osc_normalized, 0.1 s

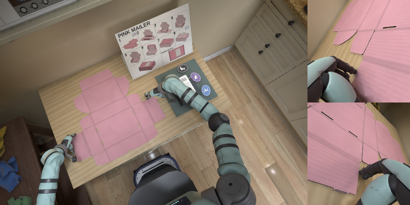R 550 -207 886, -3 -8 -100, 41 91 -8, 81, tips 13 -10 103, 18 89 104, 3 90 105. L 515 313 885, -8 4 -100, -91 41 9, 61, tips 13 11 103, 12 -89 104, 5 -37 63. Base. Camera 262 -54 1940, 24 -12 -96, -45 -89 0

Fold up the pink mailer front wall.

[-0.037, -0.002, 0.000, 0.000, 0.000, 0.000, -1.00, 0.000, 0.000, 0.000, 0.000, 0.000, 0.000, 0.000, 0.000, 0.000, -0.035, -0.004, -0.006, 0.000, 0.000, 0.000, -0.51, 0.000, 0.000, 0.000, 0.006, -0.002, -0.002, 0.000, 0.000, 0.000, 0.000, 0.000, 0.000]
